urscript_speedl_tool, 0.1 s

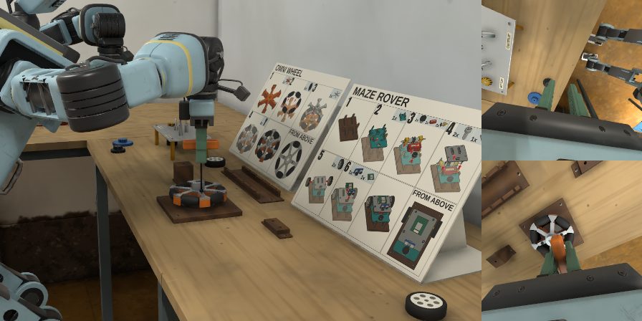R -77 304 1178, 0 100 0, 9 0 -100, 15. L -351 268 1613, 0 100 0, -87 0 -49, 26. Base. Camera 430, 0 26 97, 100 -2 0

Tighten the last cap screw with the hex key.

speedl(in_tool([0.000, 0.000, 0.000, -0.01, -0.03, 2.13]), a=5) # right
rq_move(255) # right
speedl(in_tool([0.000, 0.000, 0.000, 0.00, 0.00, 0.00]), a=5) # left
rq_move(194) # left
set_base([0.000, 0.000, 0.00])
